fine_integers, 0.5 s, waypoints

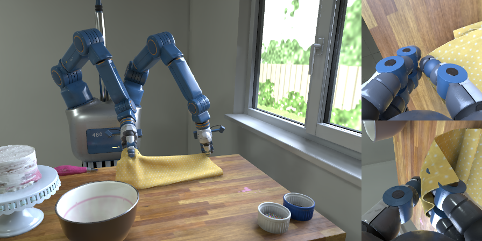R 551 94 134, 79 2 -61, -61 -1 -79, 0, tips 0 -5 117, 17 10 120, -17 9 120. L 445 437 76, -9 25 -96, 95 -26 -16, 0, tips 0 9 117, 16 -10 120, -17 -10 120. Camera 1453 34 469, -94 26 -23, 26 96 1
55139,9450,13444,-16876,16616,-8080,0,0,-527,11671,1655,973,12036,-1655,893,12003,44527,43686,7603,-23083,-17301,-1137,0,0,877,11712,1557,-970,12031,-1690,-1043,12016

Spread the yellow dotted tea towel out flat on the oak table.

55136,9476,13446,-16994,16467,-8003,0,0,8,11342,1522,574,11824,-1478,470,11851,44227,43739,7694,-22975,-17212,-1187,5577,0,3990,11581,1517,-3895,11764,-1558,-3816,11743
